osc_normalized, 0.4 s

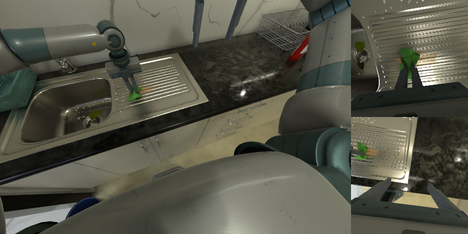R 515 -313 246, 0 0 -100, 0 -100 0, 128. L 594 28 16, 0 0 -100, 1 -100 0, 12. Camera 120 -25 461, 49 -18 -85, -34 -94 0

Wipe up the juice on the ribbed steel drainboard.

[0.000, 0.000, 0.000, 0.000, 0.000, 0.000, -1.00, 0.004, 0.175, 0.000, 0.000, 0.000, 0.000, 0.91]
